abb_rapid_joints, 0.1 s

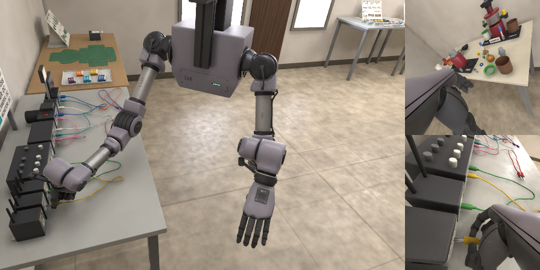R joints 38 3 48 -16 -96 163, 579 -384 32, 42 -11 -90, -86 -36 -36, 1, tips 15 34 108, 22 55 109, 5 45 62, -12 43 56, -28 40 51. L joints 19 13 118 13 -99 6, 521 322 222, 0 0 -100, -100 0 0, 96, tips 15 12 123, 26 -106 124, 5 -106 125, -16 -106 122, -40 -102 103. Torso joints 549. Base. Camera 1072 344 897, -78 -26 -57, -36 93 6
T_ROB_R: MoveAbsJ [38.4,2.9,48.0,-16.1,-96.3,162.6], vmax, fine, tool0;
T_ROB_R: g_MoveTo 1.3;
T_ROB_R: Set_thumb [15.0,34.0,108.0];
T_ROB_R: Set_index [21.6,55.1,109.2];
T_ROB_R: Set_middle [5.0,45.4,62.5];
T_ROB_R: Set_ring [-11.8,42.7,56.0];
T_ROB_R: Set_little [-27.7,40.2,51.0];
T_ROB_L: MoveAbsJ [18.6,13.0,117.7,12.5,-98.7,6.1], vmax, fine, tool0;
T_ROB_L: g_MoveTo 96.0;
T_ROB_L: Set_thumb [15.1,12.0,123.1];
T_ROB_L: Set_index [25.9,-105.5,124.4];
T_ROB_L: Set_middle [5.0,-106.3,125.3];
T_ROB_L: Set_ring [-16.1,-106.3,121.7];
T_ROB_L: Set_little [-39.7,-102.1,103.1];
Set_torso [549.0];
Set_base [0.0,0.0,0.0];

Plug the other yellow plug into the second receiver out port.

T_ROB_R: MoveAbsJ [39.3,3.0,46.6,-16.1,-95.6,162.6], vmax, fine, tool0;
T_ROB_R: g_MoveTo 0.6;
T_ROB_R: Set_thumb [20.3,52.1,98.6];
T_ROB_R: Set_index [20.6,38.6,97.8];
T_ROB_R: Set_middle [5.0,45.4,62.4];
T_ROB_R: Set_ring [-11.9,42.6,56.1];
T_ROB_R: Set_little [-27.8,40.1,51.1];
T_ROB_L: MoveAbsJ [18.7,12.9,117.6,12.4,-98.7,6.1], vmax, fine, tool0;
T_ROB_L: Set_thumb [15.0,12.0,123.1];
T_ROB_L: Set_index [25.9,-105.4,124.4];
T_ROB_L: Set_middle [5.0,-106.2,125.3];
T_ROB_L: Set_little [-39.7,-102.0,103.2];
